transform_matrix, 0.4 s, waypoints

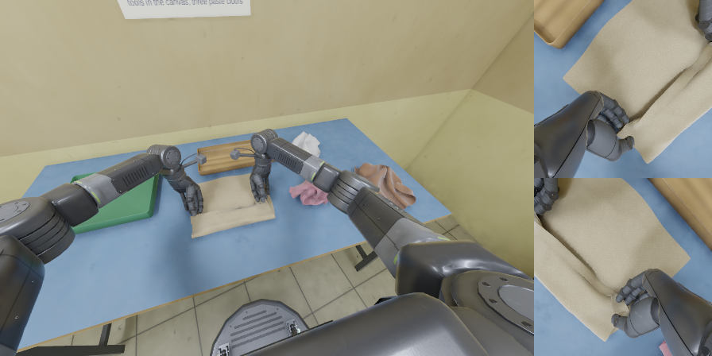R 480 -115 33, -73 0 -69, 67 21 -71, 21, tips 15 28 125, 22 63 126, 4 66 126, -12 62 122, -28 67 109. L 490 121 31, -72 0 -69, -67 21 71, 23, tips 15 -28 124, 21 -65 125, 4 -66 125, -13 -63 121, -28 -69 110. Base. Camera 85 -22 600, 64 -19 -74, -27 -96 1
right matrix: -0.142 0.671 -0.728 0.480 0.979 0.206 -0.001 -0.115 0.149 -0.712 -0.686 0.033; gripper: 0.021; thumb: 0.015 0.028 0.125; index: 0.022 0.063 0.126; middle: 0.004 0.066 0.126; ring: -0.012 0.062 0.122; little: -0.028 0.067 0.109
left matrix: -0.143 -0.674 -0.725 0.490 -0.979 0.206 0.002 0.121 0.148 0.710 -0.689 0.031; gripper: 0.023; thumb: 0.015 -0.028 0.124; index: 0.021 -0.065 0.125; middle: 0.004 -0.066 0.125; ring: -0.013 -0.063 0.121; little: -0.028 -0.069 0.110
base: 0.000 0.000 0.000

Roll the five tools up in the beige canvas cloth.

right matrix: -0.143 0.673 -0.725 0.481 0.978 0.208 0.000 -0.114 0.151 -0.709 -0.688 0.033; gripper: 0.022; thumb: 0.015 0.027 0.125; index: 0.021 0.065 0.126; middle: 0.004 0.066 0.125; ring: -0.012 0.065 0.122
left matrix: -0.145 -0.678 -0.721 0.490 -0.978 0.208 0.001 0.120 0.149 0.705 -0.693 0.032; gripper: 0.022; thumb: 0.015 -0.027 0.124; middle: 0.004 -0.065 0.125; ring: -0.013 -0.066 0.122; little: -0.027 -0.068 0.109
